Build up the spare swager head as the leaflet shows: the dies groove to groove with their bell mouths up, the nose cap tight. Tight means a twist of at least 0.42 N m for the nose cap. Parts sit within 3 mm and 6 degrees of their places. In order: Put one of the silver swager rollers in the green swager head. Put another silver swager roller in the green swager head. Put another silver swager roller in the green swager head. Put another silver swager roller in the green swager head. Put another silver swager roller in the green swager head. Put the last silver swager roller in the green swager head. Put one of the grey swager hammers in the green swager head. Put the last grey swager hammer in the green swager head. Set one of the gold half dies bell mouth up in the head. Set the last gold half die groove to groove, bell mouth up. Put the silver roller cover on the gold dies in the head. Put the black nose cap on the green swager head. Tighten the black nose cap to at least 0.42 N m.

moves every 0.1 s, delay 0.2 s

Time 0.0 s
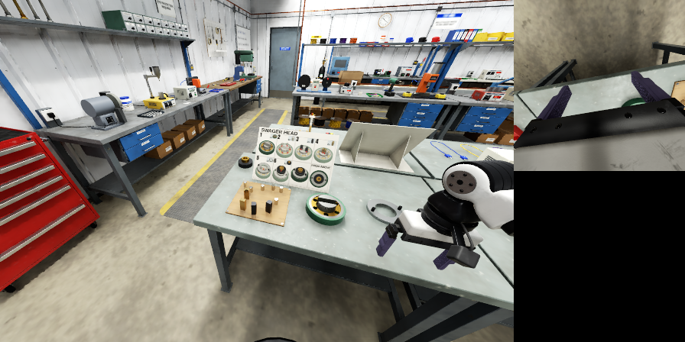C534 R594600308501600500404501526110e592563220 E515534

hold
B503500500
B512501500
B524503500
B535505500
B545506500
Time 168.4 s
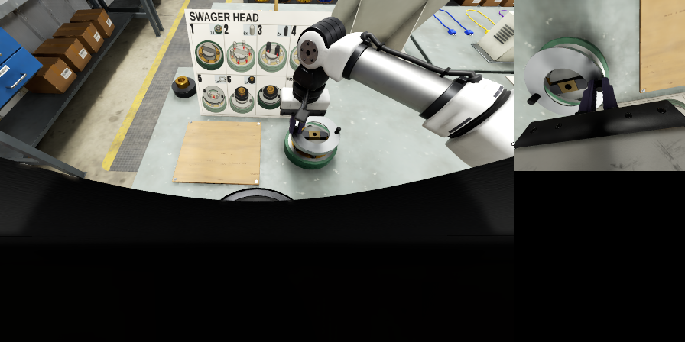C563 R533603340501600500400501504012e588545268 E500563

hold
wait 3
R500501500
R501502500
R501503500
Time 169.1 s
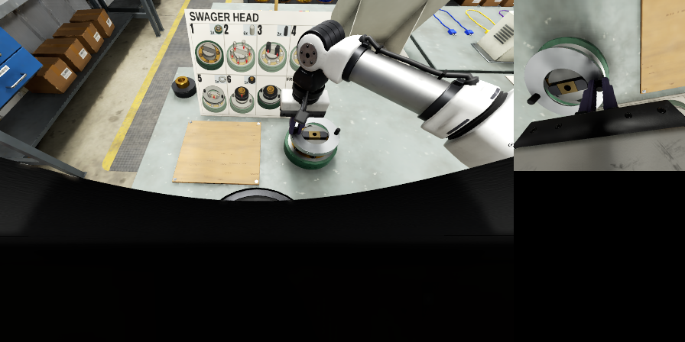C563 R533604340501600500400501504012e588545268 E500563

R500504500
R499504500
R500504500
R500504500e500498500
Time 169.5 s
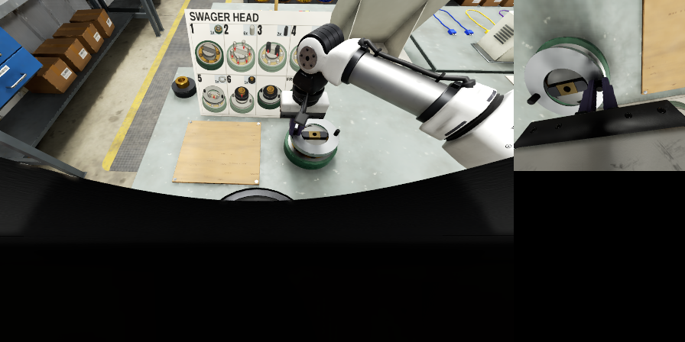C563 R533605340501600500400501504012e589546269 E500563

R500504499
R500504500
R500504500
R501502500
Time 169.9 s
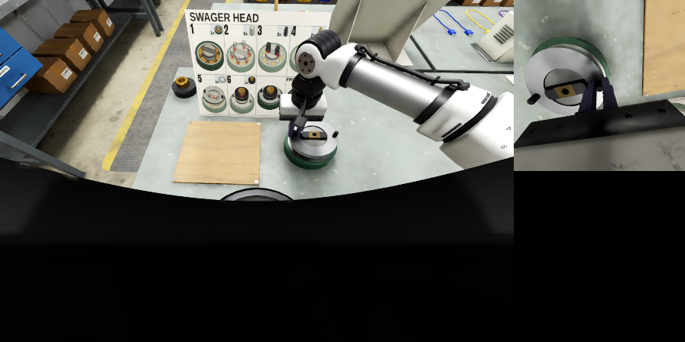C563 R533608340501600500400501504012e589546269 E500563

R501501500
hold
hold
hold
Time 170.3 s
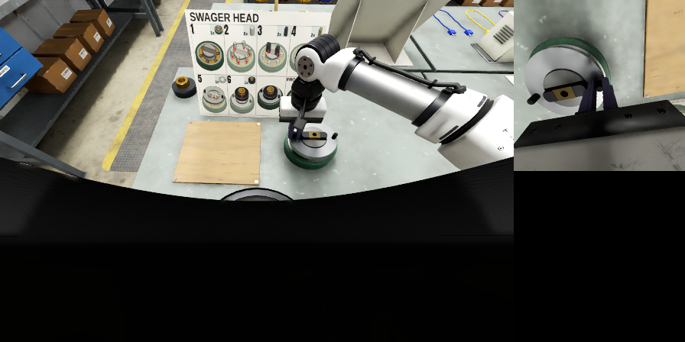C563 R533609340501600500400501504012e589547269 E500563

R500501500
R500503500
R500504500
R501504500
R501503500
hold
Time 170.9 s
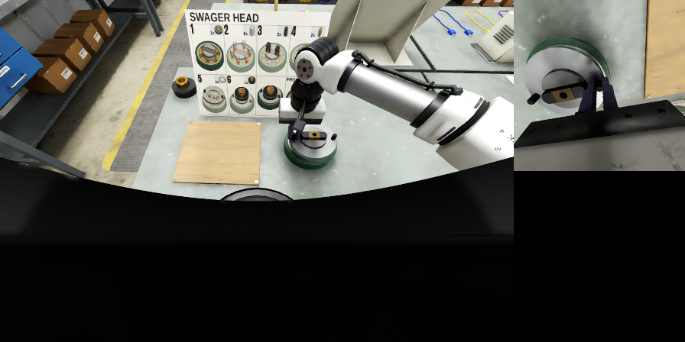C563 R533610340501600500400501504012e589548269 E500563

R500501500
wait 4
R501500500500500500514
R501499500500500500507
hold
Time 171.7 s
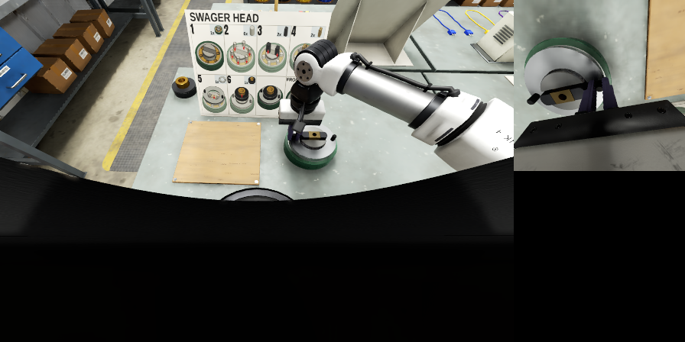C563 R533611340501600500400501504012e589548269 E500563

hold
hold
hold
hold
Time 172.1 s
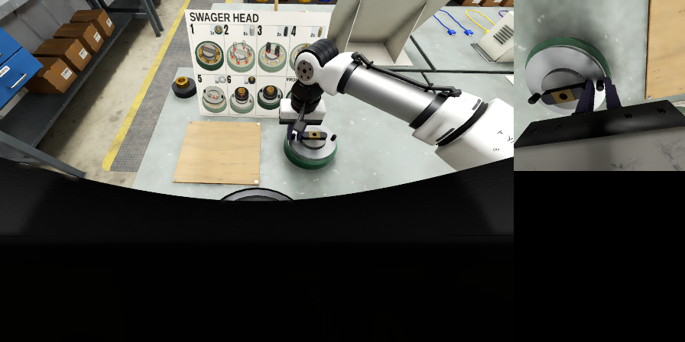C563 R533611340501600500400501504019e589548269 E500563

hold
R500494500
R500488500
R500483499
R499480499e497489497
R499484500
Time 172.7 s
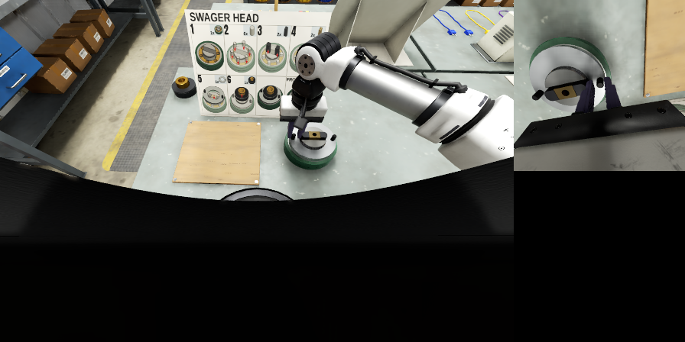C563 R533607340501600500400501504019e589547269 E500563

R500490500
R500495500
hold
hold
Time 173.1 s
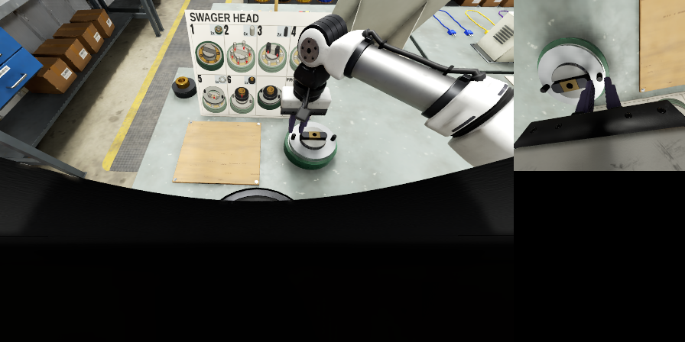C563 R533601340501600500400501504019e588544268 E500563

hold
R497501501500498500540
R494501502500495500540
R490500503500491500540
R486499503500488500540
